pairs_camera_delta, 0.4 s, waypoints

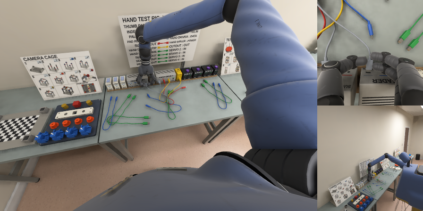R -98 -160 847, -6 71 70, -97 13 -21, 8, tips 0 -18 158, 15 9 160, -15 16 160. Base. Head -12 52. Camera 614, 0 -61 -79

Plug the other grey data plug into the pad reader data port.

position x=+0 y=-1 z=+2 rotation rx=-0.5 ry=-0.5 rz=+0.2 grip=-8 thumb thumb_x=+0 thumb_y=+4 thumb_z=-2 index index_x=+0 index_y=-3 index_z=-2 middle middle_x=+0 middle_y=-4 middle_z=-2
